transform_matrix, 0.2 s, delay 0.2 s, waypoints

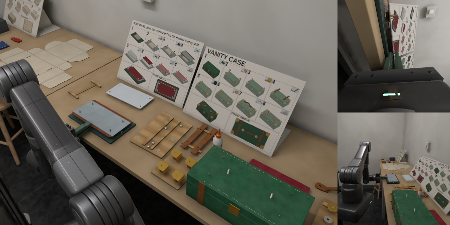R 147 517 24, 92 39 2, -2 -1 100, 6. Base. Camera 8 -428 834, 37 68 -64, 88 -48 0
matrix: -0.390 -0.018 0.921 0.147 0.921 -0.005 0.390 0.517 -0.002 1.000 0.019 0.024; gripper: 0.006
base: 0.000 0.000 0.000

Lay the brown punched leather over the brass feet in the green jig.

matrix: -0.390 -0.010 0.921 0.138 0.921 -0.004 0.390 0.514 0.000 1.000 0.011 0.025; gripper: 0.008
